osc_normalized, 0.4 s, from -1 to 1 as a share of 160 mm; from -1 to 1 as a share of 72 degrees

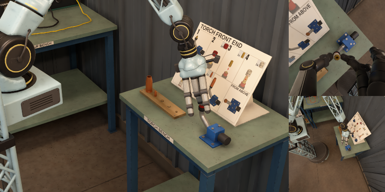R 646 -324 1000, 16 -29 -94, -82 -57 4, 20, tips 0 -23 176, 30 105 171, 0 20 178, -30 106 171. Base. Camera -516 -1257 1880, 59 63 -51, 74 -68 1

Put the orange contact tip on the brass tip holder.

[0.001, 0.061, 0.175, 0.005, 0.005, 0.179, 0.69, 0.000, 0.005, 0.000, 0.000, 0.127, -0.092, 0.000, -0.001, 0.000, 0.000, 0.120, -0.092, 0.000, 0.000, 0.000]
